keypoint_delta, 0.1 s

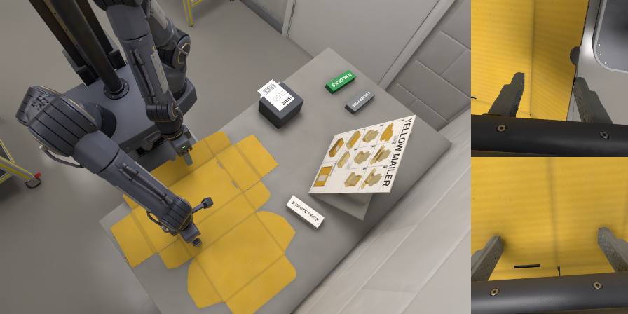R -153 949 156, 0 100 0, 60 0 -80, 110. L -173 904 386, 13 97 -21, -58 24 78, 56. Base. Camera 964, 0 92 39, 100 0 0

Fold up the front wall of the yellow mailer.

R499509501497499504503500498 L510486494502498480496493489 B500500500
